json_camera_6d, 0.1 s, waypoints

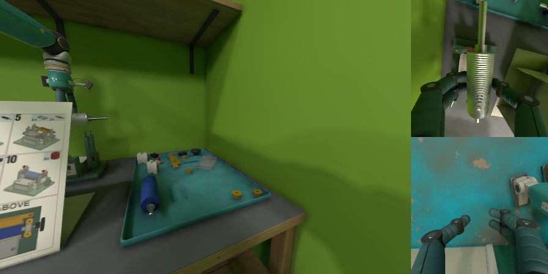R 99 776 -324, 0 98 19, -41 -17 90, 33, tips 0 -26 146, 12 24 147, -12 24 147. L -479 -66 477, 1 98 18, 56 14 -82, 37, tips 0 27 145, 12 -27 147, -12 -27 147. Base. Head 46 11. Camera 1046, 0 -98 -19
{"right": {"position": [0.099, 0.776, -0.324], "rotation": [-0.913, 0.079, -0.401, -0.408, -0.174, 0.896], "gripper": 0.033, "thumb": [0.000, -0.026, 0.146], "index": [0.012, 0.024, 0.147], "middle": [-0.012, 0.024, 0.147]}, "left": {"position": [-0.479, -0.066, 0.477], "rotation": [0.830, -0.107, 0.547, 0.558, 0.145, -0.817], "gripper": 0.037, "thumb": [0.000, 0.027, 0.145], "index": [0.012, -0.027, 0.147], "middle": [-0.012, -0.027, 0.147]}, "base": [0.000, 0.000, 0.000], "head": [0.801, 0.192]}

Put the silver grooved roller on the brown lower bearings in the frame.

{"right": {"position": [0.099, 0.776, -0.324], "rotation": [-0.913, 0.080, -0.401, -0.408, -0.172, 0.896], "gripper": 0.033, "thumb": [0.000, -0.026, 0.146], "index": [0.012, 0.024, 0.147], "middle": [-0.012, 0.024, 0.147]}, "left": {"position": [-0.516, -0.065, 0.486], "rotation": [0.896, -0.080, 0.437, 0.444, 0.165, -0.881], "gripper": 0.022, "thumb": [0.000, -0.003, 0.132], "index": [0.012, -0.003, 0.139], "middle": [-0.012, -0.002, 0.138]}, "base": [0.000, 0.000, 0.000], "head": [0.801, 0.176]}
